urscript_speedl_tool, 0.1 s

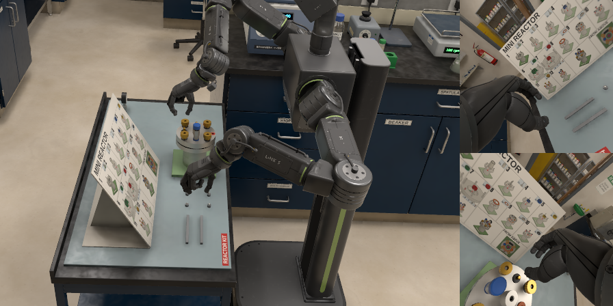R -81 910 1514, 0 100 0, -100 0 -4, 26, tips 13 20 105, 20 59 105, 5 59 105, -8 34 55, -18 33 50. L -9 940 1163, 0 100 0, 100 0 4, 33, tips 12 -17 104, 20 -62 106, 5 -62 105, -8 -34 55, -18 -33 50. Base. Camera 1146, 5 57 82, 100 -8 0

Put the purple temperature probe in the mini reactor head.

speedl(in_tool([-0.092, 0.200, 0.040, 0.00, 0.00, 0.00]), a=5) # right
rq_move(174) # right
set_thumb([0.000, 0.000, 0.000]) # right
set_index([0.000, 0.000, 0.000]) # right
set_middle([0.000, 0.000, 0.000]) # right
set_ring([0.000, 0.000, 0.000]) # right
set_little([0.000, 0.000, 0.000]) # right
speedl(in_tool([0.000, 0.000, 0.000, 0.00, 0.00, 0.00]), a=5) # left
rq_move(153) # left
set_thumb([0.000, 0.000, 0.000]) # left
set_index([0.000, 0.000, 0.000]) # left
set_middle([0.000, 0.000, 0.000]) # left
set_ring([0.000, 0.000, 0.000]) # left
set_little([0.000, 0.000, 0.000]) # left
set_base([0.000, 0.000, 0.00])
